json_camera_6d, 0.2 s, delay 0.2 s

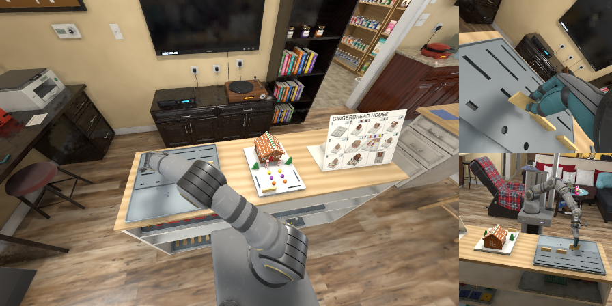R -306 65 776, -1 62 78, -16 -77 61, 2, tips 11 30 105, 20 43 106, 6 46 105. Base. Camera 1555, 0 -65 -76
{"arm": {"position": [-0.306, 0.065, 0.776], "rotation": [-0.987, 0.120, -0.108, -0.161, -0.772, 0.614], "gripper": 0.002, "thumb": [0.011, 0.030, 0.105], "index": [0.020, 0.043, 0.106], "middle": [0.006, 0.046, 0.105]}, "base": [0.000, 0.000, 0.000]}

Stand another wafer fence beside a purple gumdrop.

{"arm": {"position": [-0.191, 0.064, 0.742], "rotation": [-0.993, -0.072, 0.098, 0.119, -0.743, 0.658], "gripper": 0.000, "thumb": [0.016, 0.047, 0.099], "index": [0.018, 0.038, 0.103], "middle": [0.005, 0.041, 0.103]}, "base": [0.000, 0.000, 0.000]}
